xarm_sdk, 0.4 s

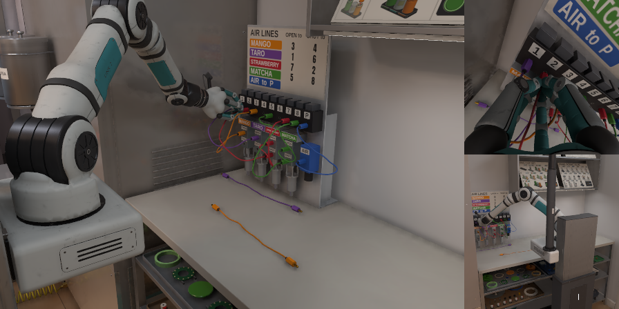R 757 426 282, 94 0 -35, -11 -95 -29, 4, tips 0 -12 148, 11 -4 148, 5 6 146, -7 8 148, -10 -4 147. Base. Camera -85 -710 594, 55 77 -32, 81 -58 0
arm.set_servo_cartesian([757.0, 425.7, 282.4, -140.3, -62.8, -43.1])
arm.set_gripper_position(22)
arm.move_thumb(0.0, -11.7, 148.2)
arm.move_index(10.7, -3.8, 147.8)
arm.move_middle(4.7, 6.2, 145.7)
arm.move_ring(-6.5, 8.2, 147.8)
arm.move_little(-9.8, -4.4, 147.3)
base.move(0.0, 0.0, 0.0)

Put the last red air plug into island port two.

arm.set_servo_cartesian([771.8, 424.8, 284.5, -141.9, -62.2, -41.6])
arm.set_gripper_position(0)
arm.move_thumb(0.0, -8.2, 146.6)
arm.move_index(4.4, -1.6, 144.1)
arm.move_middle(2.2, 3.3, 143.6)
arm.move_ring(1.6, -2.2, 140.7)
arm.move_little(-1.6, 0.1, 142.2)
base.move(-0.2, 0.0, 0.0)
